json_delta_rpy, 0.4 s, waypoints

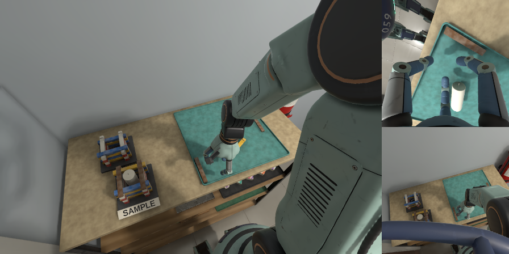R 281 -27 949, -5 10 -99, 100 -8 -6, 52, tips 0 -35 147, 29 17 147, -29 17 146. Base. Head -22 51. Camera 43 182 1533, 59 -23 -77, -37 -93 0

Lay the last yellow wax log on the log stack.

{"arm": {"position": {"x": 0.5, "y": -1.7, "z": -25.0}, "rotation": {"roll": 0.5, "pitch": 0.0, "yaw": 0.1}, "grip": 0.88, "thumb": {"thumb_x": 0.0, "thumb_y": -35.6, "thumb_z": -0.3}, "index": {"index_x": 33.3, "index_y": 18.5, "index_z": 0.2}, "middle": {"middle_x": -32.2, "middle_y": 18.5, "middle_z": 0.2}}, "base": {"forward": -0.2, "left": 0.1, "turn_left": 0.0}, "head": {"pan": 0.1, "tilt": -0.1}}
